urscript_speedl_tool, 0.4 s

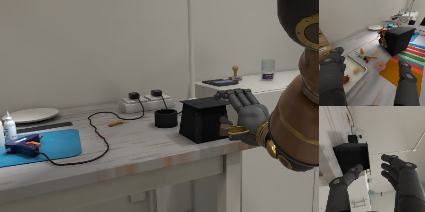R 155 187 761, -39 -14 91, 6 -99 -13, 44, tips 0 -31 145, 23 31 146, 0 31 147, -23 31 147. L -845 158 570, 43 28 86, 87 14 -48, 126, tips 0 76 145, 23 -74 147, 0 -74 147, -23 -74 147. Camera 1038, -1 22 98, 100 5 0

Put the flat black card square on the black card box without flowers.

speedl(in_tool([0.000, 0.015, -0.064, 0.00, 0.00, 0.00]), a=5) # right
rq_move(162) # right
set_thumb([0.000, 0.000, 0.000]) # right
set_index([0.000, 0.000, 0.000]) # right
set_middle([0.000, 0.000, 0.000]) # right
set_ring([0.000, 0.000, 0.000]) # right
speedl(in_tool([0.000, -0.003, 0.004, 0.00, 0.00, 0.00]), a=5) # left
rq_move(0) # left
set_thumb([0.000, 0.000, 0.000]) # left
set_index([0.000, 0.000, 0.000]) # left
set_middle([0.000, 0.000, 0.000]) # left
set_ring([0.000, 0.000, 0.000]) # left
